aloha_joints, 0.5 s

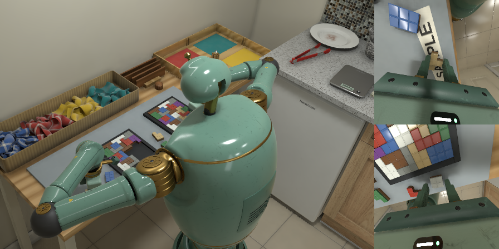R joints 90 72 -87 141 -133 106 41, 349 -271 47, -1 0 -100, -9 -100 0, 40. L joints 83 75 -83 139 109 -103 -23, 355 287 30, 0 0 -100, -87 49 0, 31. Torso joints 224. Base. Camera -439 812 1215, 46 -59 -67, -73 -67 9
[1.451, 1.303, -1.457, 2.429, 1.905, -1.802, -0.395, 0.28, 1.563, 1.263, -1.510, 2.469, -2.322, 1.842, 0.713, 0.36, 0.224, 0.000, 0.000, 0.000]

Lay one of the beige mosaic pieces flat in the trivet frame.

[1.518, 1.288, -1.429, 2.450, 2.013, -1.873, -0.355, 0.25, 1.563, 1.263, -1.510, 2.469, -2.322, 1.842, 0.712, 0.36, 0.224, 0.000, 0.000, 0.000]
